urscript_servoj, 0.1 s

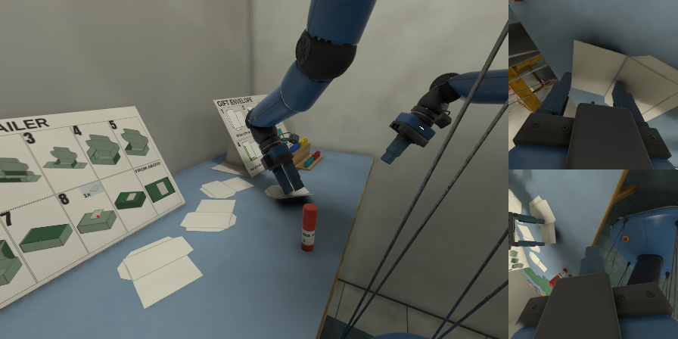R joints -10 -19 106 32 -76 16, 331 -58 111, 11 54 -84, -17 -82 -55, 0. L joints 9 16 51 13 -102 86, 375 211 36, -51 -31 -80, 84 1 -54, 67. Torso joints 801. Base. Camera -184 464 321, 91 -23 -35, -25 -97 -2
servoj([-0.1681, -0.3282, 1.8482, 0.5547, -1.3313, 0.2858]) # right
rq_move(255) # right
servoj([0.1577, 0.2879, 0.8923, 0.2320, -1.7826, 1.4962]) # left
rq_move(73) # left
set_torso([0.801])
set_base([0.000, 0.000, 0.0000])

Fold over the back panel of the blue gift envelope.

servoj([-0.1722, -0.3228, 1.8488, 0.5523, -1.3370, 0.2941]) # right
rq_move(252) # right
servoj([0.1521, 0.3464, 0.7476, 0.2246, -1.7525, 1.4993]) # left
rq_move(65) # left
set_torso([0.800])
set_base([0.000, 0.000, 0.0001])
